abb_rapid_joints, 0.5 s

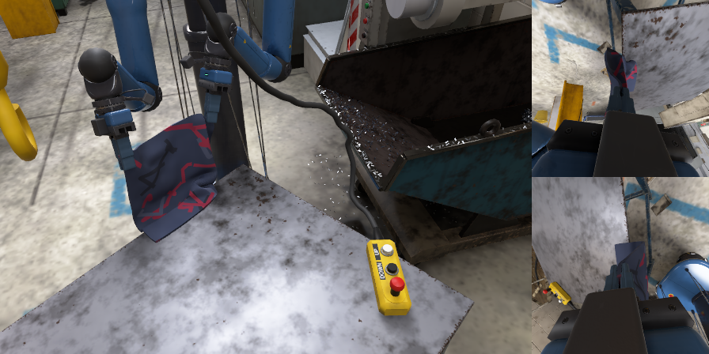R joints 11 10 129 7 -113 51, 510 -270 1035, 45 4 -89, -75 -53 -39, 7. L joints -45 3 136 -4 -109 151, 374 -60 1032, 39 -30 -87, 89 36 28, 4. Torso joints 708. Camera 1293 -76 1623, -73 12 -67, 22 97 -6
T_ROB_R: MoveAbsJ [10.6,9.9,128.8,7.3,-112.8,50.9], vmax, fine, tool0;
T_ROB_R: g_MoveTo 7.2;
T_ROB_L: MoveAbsJ [-45.1,2.9,135.9,-3.8,-109.3,151.2], vmax, fine, tool0;
T_ROB_L: g_MoveTo 3.8;
Set_torso [708.3];

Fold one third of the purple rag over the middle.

T_ROB_R: MoveAbsJ [21.4,9.0,136.1,23.9,-113.1,51.9], vmax, fine, tool0;
T_ROB_R: g_MoveTo 0.5;
T_ROB_L: MoveAbsJ [-46.1,3.0,137.4,-3.5,-108.9,153.3], vmax, fine, tool0;
T_ROB_L: g_MoveTo 1.5;
